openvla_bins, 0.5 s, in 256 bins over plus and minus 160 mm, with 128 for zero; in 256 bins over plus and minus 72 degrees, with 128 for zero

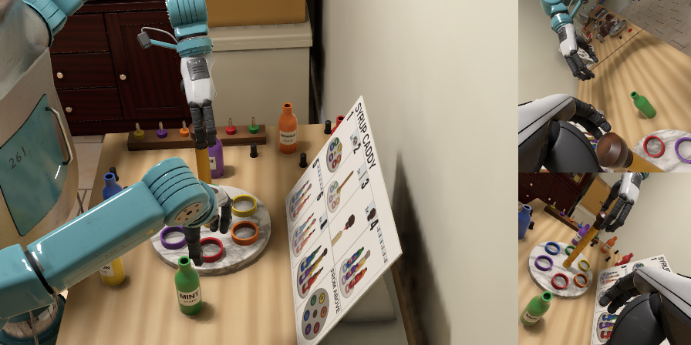R -79 107 1095, 4 77 64, 33 -61 72, 59, tips 15 10 124, 21 84 125, 4 84 125. L -108 -79 1298, 3 77 64, -28 -61 74, 62, tips 15 -9 124, 24 -85 126, 6 -85 125. Base. Camera 1026, -4 -77 -64

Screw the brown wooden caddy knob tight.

128 128 128 128 128 128 159 128 128 128 128 128 128 128 128 128 128 128 128 126 71 81 165 128 128 128 128 128 128 128 128 128 128 128 128
